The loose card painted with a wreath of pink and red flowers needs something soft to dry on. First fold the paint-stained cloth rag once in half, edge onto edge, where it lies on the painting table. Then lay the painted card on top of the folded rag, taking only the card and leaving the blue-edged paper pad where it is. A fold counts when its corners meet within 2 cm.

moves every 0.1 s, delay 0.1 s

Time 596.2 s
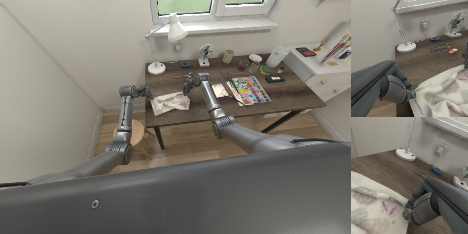C559 R516680412481598490472504596000t518541649i520562650m508552589r488548578l475547571e559634312 L452673395540591507520499402000t519454649i520438650m507446574r487448566l474450560e430643282

R502503493t500504500
Rt501515495i503484494m500500498r500500499l500500499
Rt503530488i506470485m500500496r500500496l500500497
Rt505541480i508460476
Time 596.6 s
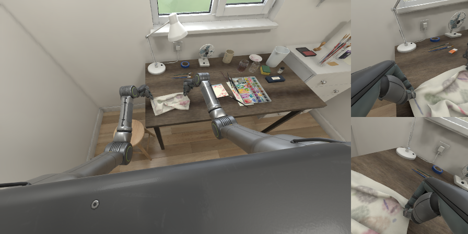C559 R517680411482598489472506596000t518543649i521560649m508552588r488548578l475547571e559635311 L452673395540591507520499402000t519454649i520438650m507446574r487448566l474450560e431643282

Rt504540480m500500496r500500496l501500497
Rm500500496r500500497l501501497
Rm500500496r500500497l501501497
Rm500500496r500501497l500501497
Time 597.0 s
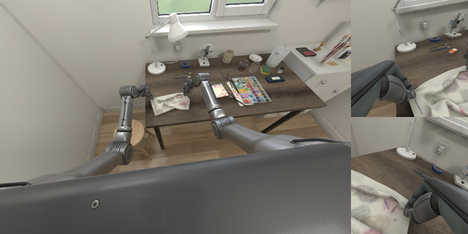C559 R517680411482598489472506596000t518544648i520559649m508552583r488548573l475547566e559635311 L452673395540591507520499402000t519454649i520438650m507446574r487448566l474450560e431643282

Rm500500496r500501497l500500497
R501502497m500500496r500501497l500500497
Rm500500497r500501497l500501498
Rm500501498l500501498
